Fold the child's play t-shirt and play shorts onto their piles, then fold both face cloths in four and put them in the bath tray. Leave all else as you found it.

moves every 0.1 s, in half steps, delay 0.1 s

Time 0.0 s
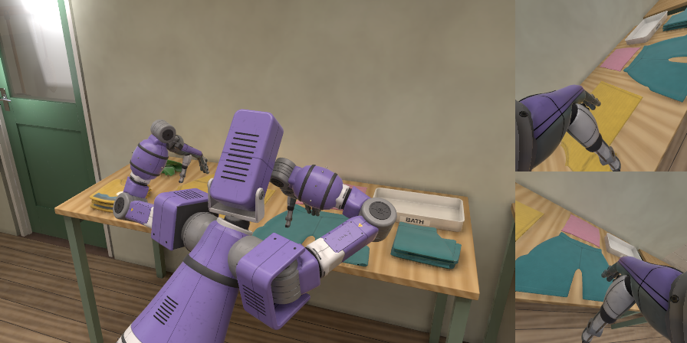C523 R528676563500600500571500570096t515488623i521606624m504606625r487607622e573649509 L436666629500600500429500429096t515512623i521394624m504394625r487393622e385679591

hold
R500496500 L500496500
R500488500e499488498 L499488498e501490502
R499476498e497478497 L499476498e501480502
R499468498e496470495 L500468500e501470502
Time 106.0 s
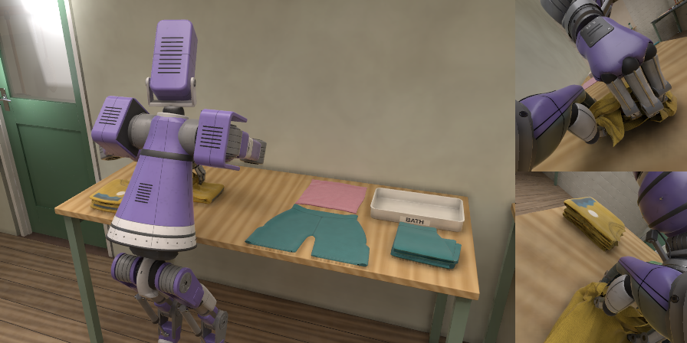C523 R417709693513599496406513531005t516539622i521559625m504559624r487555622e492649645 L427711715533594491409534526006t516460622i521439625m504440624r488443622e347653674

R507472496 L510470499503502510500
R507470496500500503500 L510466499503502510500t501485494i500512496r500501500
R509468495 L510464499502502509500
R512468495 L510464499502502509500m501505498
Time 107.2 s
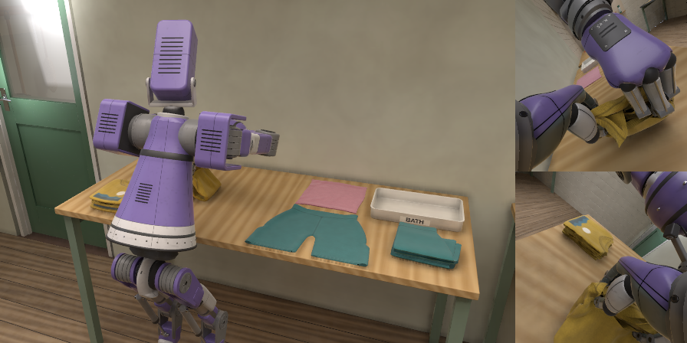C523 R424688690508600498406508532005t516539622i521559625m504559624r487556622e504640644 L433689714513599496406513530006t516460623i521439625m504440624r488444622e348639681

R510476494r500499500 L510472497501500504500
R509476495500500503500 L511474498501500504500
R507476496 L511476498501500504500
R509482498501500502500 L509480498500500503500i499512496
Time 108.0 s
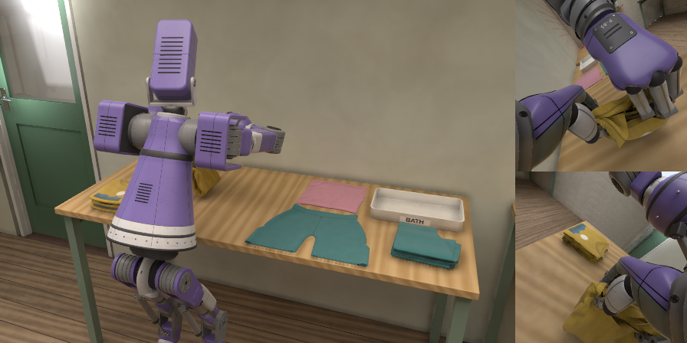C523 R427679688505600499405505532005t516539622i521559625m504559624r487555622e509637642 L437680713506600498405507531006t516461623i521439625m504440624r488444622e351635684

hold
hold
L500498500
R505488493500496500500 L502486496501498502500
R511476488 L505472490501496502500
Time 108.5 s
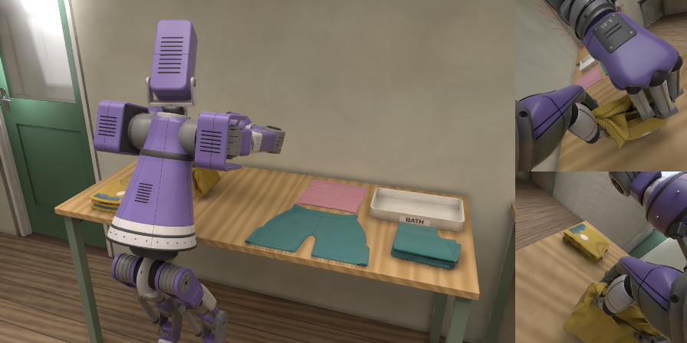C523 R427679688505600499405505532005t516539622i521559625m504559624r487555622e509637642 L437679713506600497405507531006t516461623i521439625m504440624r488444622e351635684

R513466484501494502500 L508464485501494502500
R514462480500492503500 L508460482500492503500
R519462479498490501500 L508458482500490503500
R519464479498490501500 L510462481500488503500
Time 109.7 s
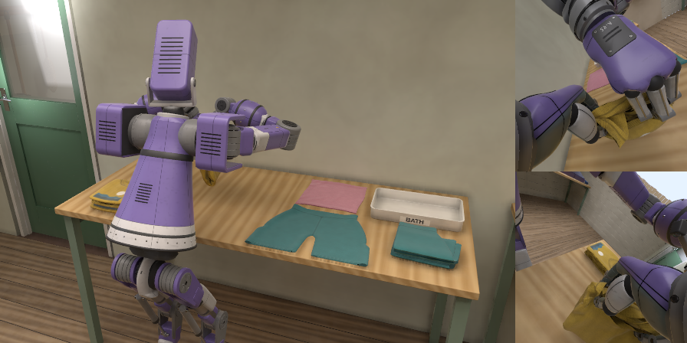C523 R441661674502600500400502505004t517539622i521559625m504559624r487555622e523630634 L444661700501600500400501504006t515461623i521439625m504440624r488444622e349625685

R534492476498482501500 L516492476500482500500
R533494477498482501500 L514494480498482501500
R530496480500482500500t500515494 L513496481500484503500r500501500
R528496481500482500500 L513498481501484502500
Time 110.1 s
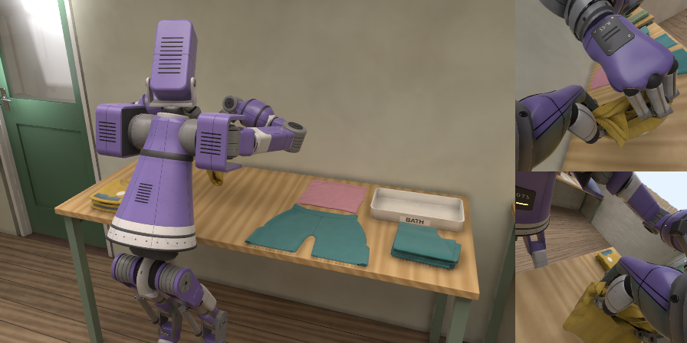C523 R449659668501600500400501491004t517539622i521559625m504559625r487555622e527630629 L447659695500600500401500490006t515461623i521439625m504440624r488444622e350624686

R523498483498484501500 L510498484500486500500
R518498487498488501500i499488496r500499500 L507496486499488498500
R510500494 L503498492
R503500497500498500500 Lm500505499
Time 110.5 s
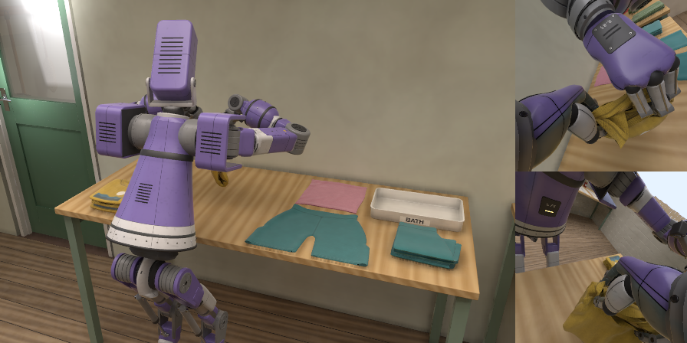C523 R454658665500600500402500480004t517540622i521559625m504559625r487555622e529631626 L449659691500600500402500479006t515461623i521439625m505440624r487445622e352623687

Rt500515494m500495498
hold
Lt502484494i499513496m500506498
Rt500516494m501495498 B500500502
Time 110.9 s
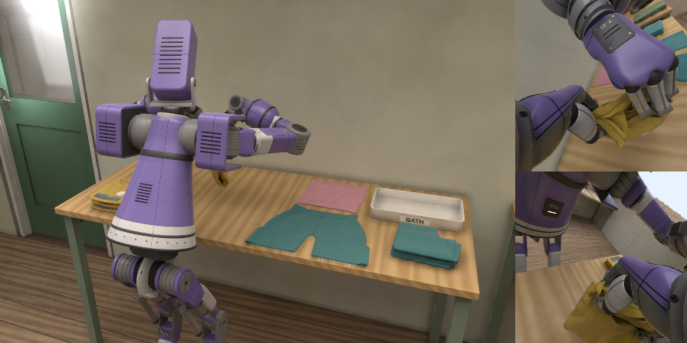C523 R454658664500600500402500479004t517540622i520559625m503558625r487554622e530631626 L449659691500600500402500479006t515461623i521439625m504440625r487445622e352624687

B499501508
Lt503482493r500501500 B499503517
Ri500487496r500499500 Lm500506498 B500505527
B500507537
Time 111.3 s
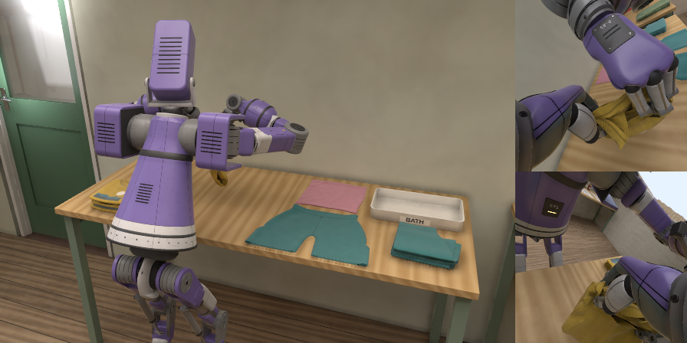C523 R451658666500600501403500475004t517540623i520559625m504558625r487554622e528631629 L445659692500600500403500475006t514461623i520440625m504441625r487445622e349624685

B499509546
Rt500516494i500487495m500494498 Li500513495 B499510553
Rr500499500 B499511559
B498512567
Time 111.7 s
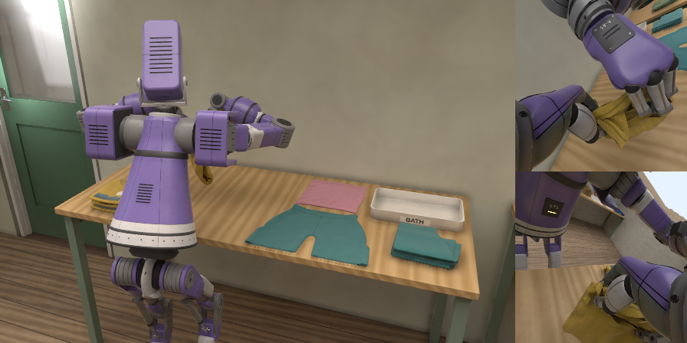C523 R434658670500600500408500461003t518540623i521558626m504558625r487554622e517631644 L424659695500600500408500461006t514461623i521440625m504441625r487445622e332624676

Rt500517493i499486495 B498512571
B498513573
Rr500499499 B498514578
B498514578
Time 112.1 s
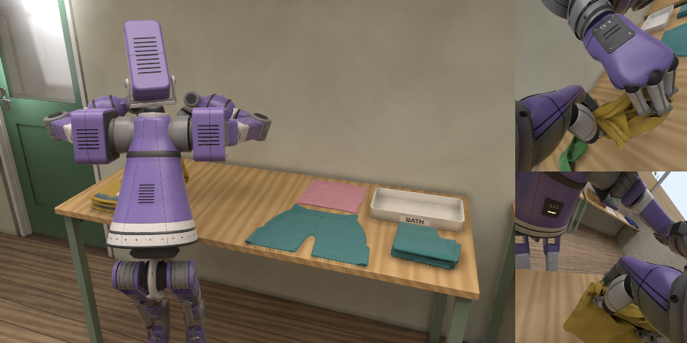C523 R409658673499600500419500442003t518540623i521558626m504557625r487553622e496631665 L394659695500600500419500442006t514461623i521440625m504441625r487445622e309624655

Rt499518493 B498514580
B498514579
Rm501494498 Lr500501500 B498514575
Rr500499500 B499513572
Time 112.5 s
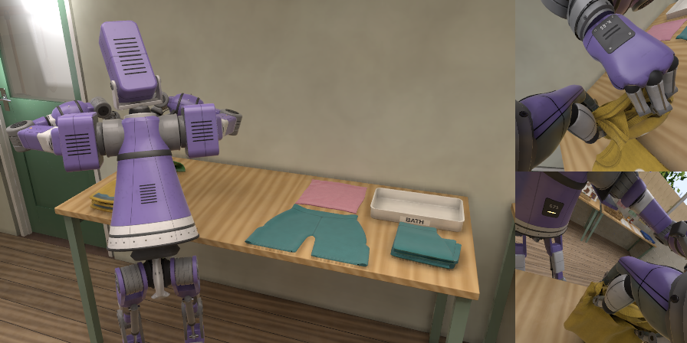C523 R381658668500600500435500424003t518540623i521558626m504557625r487552621e468631682 L361659686501600500435500424005t513461623i521441625m504441625r487445622e288624627

B499512568
Rm500494497 B499511562
B499510556
B499509549
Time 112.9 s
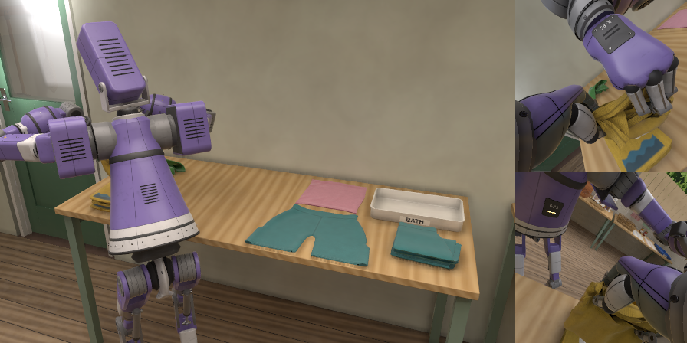C523 R360658660500600500452500412002t519540623i521558626m504557625r487552621e441631691 L336659674501600500452500412005t513461623i521441625m504441625r487446622e276624600

B499508541
B499506531
B499504522
B500502512
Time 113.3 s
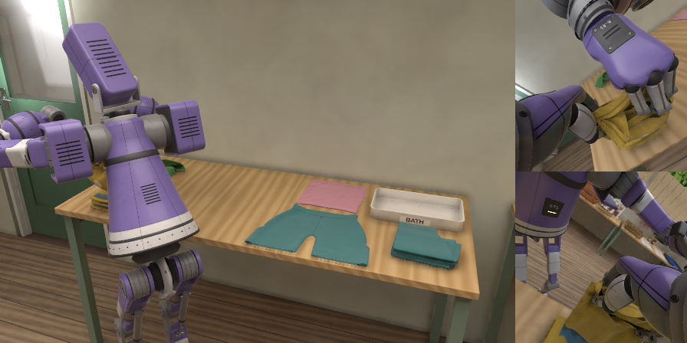C523 R348658653500600500462500407002t519540623i521558626m504556625r487552621e423631694 L323659664501600500463500407005t513461623i521441625m504441625r487446622e272624582

hold
L500500503498498501500
hold
hold
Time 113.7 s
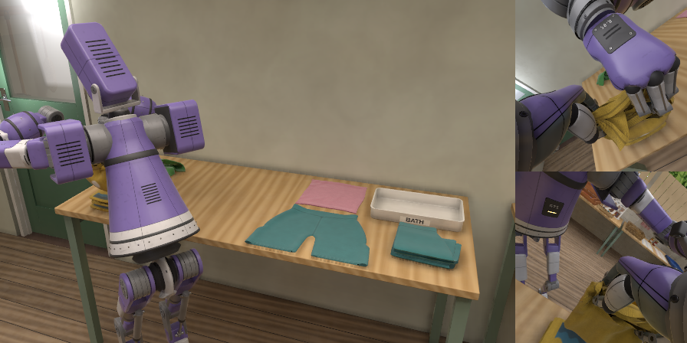C523 R347658653499600500463500407002t519540623i521558626m504556625r487552621e420631694 L322659663500600500464500407005t513461623i521441625m504441625r487446622e272623580

hold
hold
hold
hold
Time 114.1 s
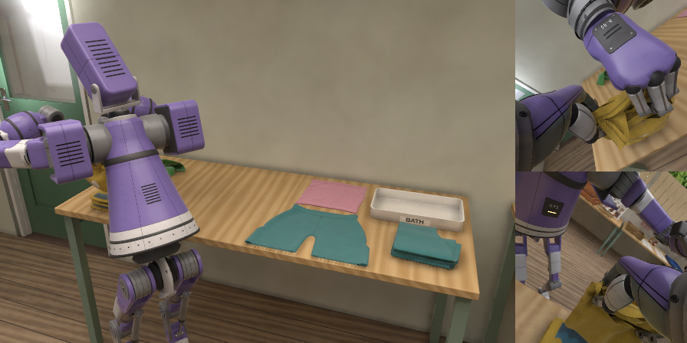C523 R347658652499600500464500407002t519540623i521558626m504556625r487552621e420631694 L322659663500600499464499407005t513461623i521441625m504441625r487446622e272623580

hold
hold
R501504502498500501500 L503504500498500501500
R505508503494498502500 L504508502494498502500
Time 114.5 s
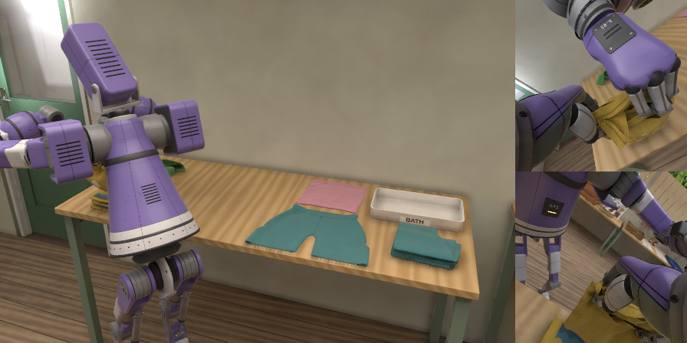C523 R347658652499600500464500407002t519540623i521558626m504556625r487552621e420631694 L322659663500600499464499407005t513461623i521441625m504441625r487446622e272623580

R508510503491498502500 L505510503493498504500
R507512505491498502500 L508510503493498504500
R507514505491498502500 L507512502491496502500
R510514505490496503500 L507514502490496503500
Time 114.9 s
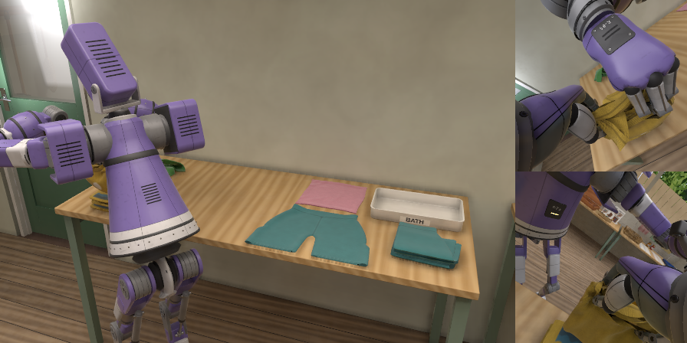C523 R348661653498600494465493407002t519540623i521558626m504556625r487552621e423633694 L324661663498600494466493406005t513461623i521441625m504441625r487446622e272623583

R511514506490496503500 L507514502490498503500
R512514508490498503500 L508514503490498503500
R511514506490498503500 L508514503490498503500
R509514508490496503500 L508514503490498503500i499512496
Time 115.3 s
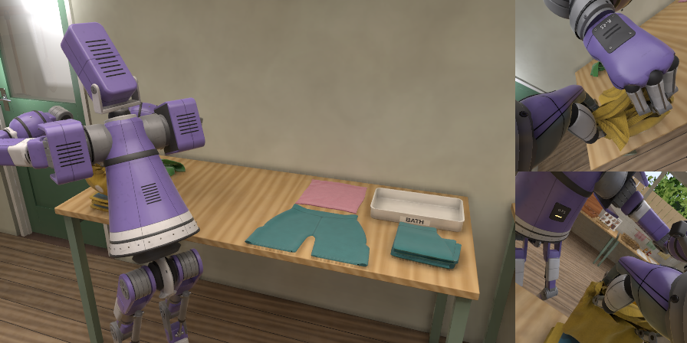C523 R350664654495599486467485407002t519540623i521559626m504556625r487552621e427637693 L325664663495599486468485406005t513461623i521441625m504441625r487446622e274624588

R508514506490496503500 L508512503490496503500
R508512506491498502500 L508512503493498504500
R508510503493498501500 L505510503493498504500
R505508503494498502500 L504506502494498502500
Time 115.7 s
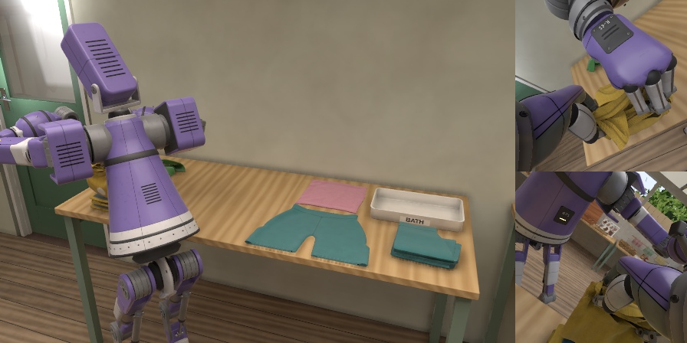C523 R352667655493597479470478407002t519540623i521559626m504556625r487552621e430641692 L327667664493598479470478407005t513461623i521441625m504441625r487446622e276624593

R504506502 L503504500
L500502500
hold
hold
hold
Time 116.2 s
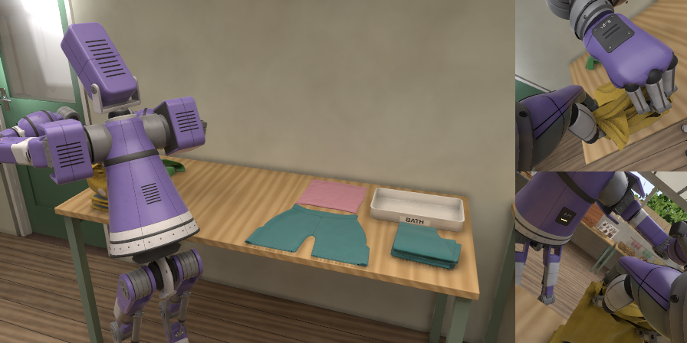C523 R353668656492597477470476408002t519540623i521559626m504556625r487552621e431642691 L327668664492597477471476407005t513461623i521441625m504441625r487446622e276624595

R500500500
L501500502
R502500509497500500500 L505500509497500500500
R507500518496500501500 L507500518496500501500
R511502522496500501500 L508502525494500502500
R512504526494500502500 L509502526494500502500
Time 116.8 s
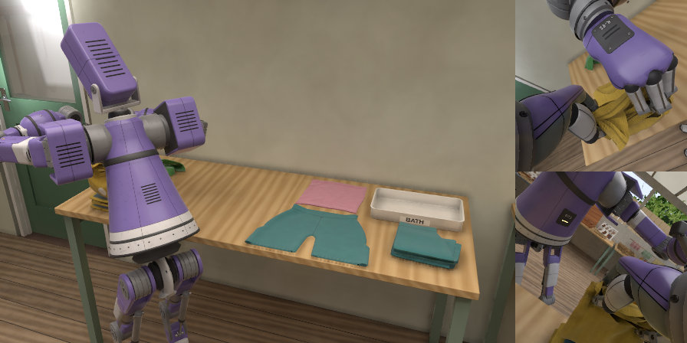C523 R354668658492596475471474408002t519540623i521559626m504556625r487552621e432642691 L328668666492597475471474408005t513461623i521441625m504441625r487446622e278624597

R514504528494502502500 L511504528494500502500
R513504531493502501500 L513504531494502502500
R513506531493500501500 L515504532494502502500
R513506534494500502500 L515506532494502502500
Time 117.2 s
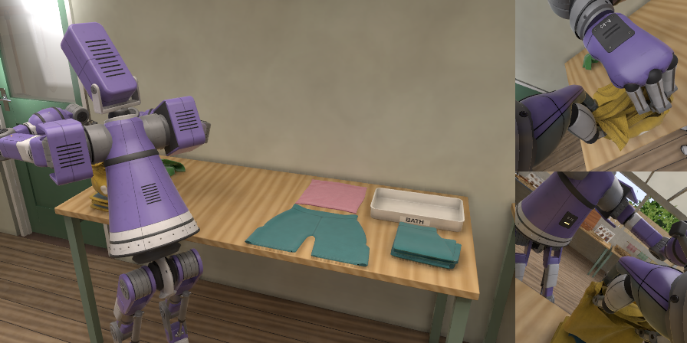C523 R356668664490595470470468410002t519540623i521559626m504556625r487552621e435643690 L331669673490595470470469410005t513461623i521441625m504441625r487446622e282623605

R513508534494502502500 L514508535494500502500
R514510535494502502500e513496500 L516510537494502502500
R514516535494502502500 L516514537494502502500
R516520534494502502500 L514520538494502502500
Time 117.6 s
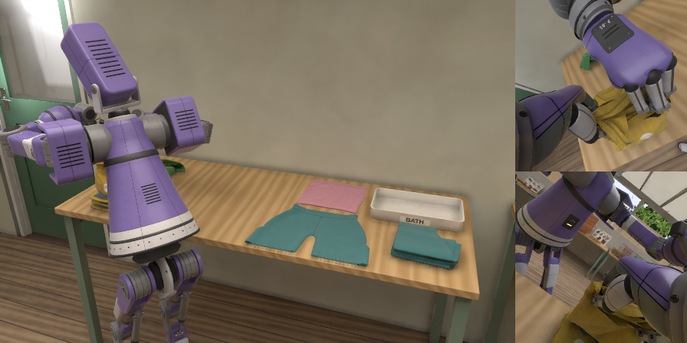C523 R359670672488593466470464412002t519540623i521559626m504557625r487552621e437643690 L334671680488593466470464412005t513461623i521441625m504441625r487446622e288623614

R516524534493504501500 L513526536494502502500
R516528534496504501500 L513528536497502503500
R515530529496502501500 L513530534497502503500e533504529
R512532526496502501500 L514530528496502501500
